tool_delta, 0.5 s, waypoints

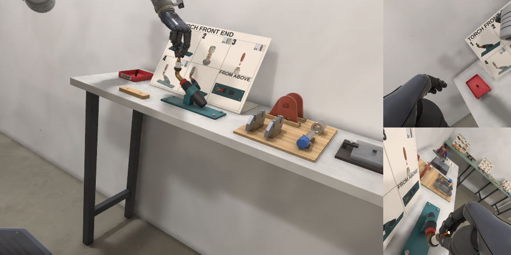R -20 158 1085, 7 100 -6, 76 -9 -65, 1, tips 15 39 124, 24 54 125, 6 55 125, -10 43 57, -22 42 52. L -353 -28 1238, 0 100 0, -58 0 -81, 96, tips 15 12 123, 21 -106 124, 4 -106 125, -13 -107 122, -28 -104 102. Base. Camera 1211, 5 36 93, 99 -15 0

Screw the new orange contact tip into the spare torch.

R499501500500500499521t500490500i500511501m500510501r500498509l501498508 L501501500
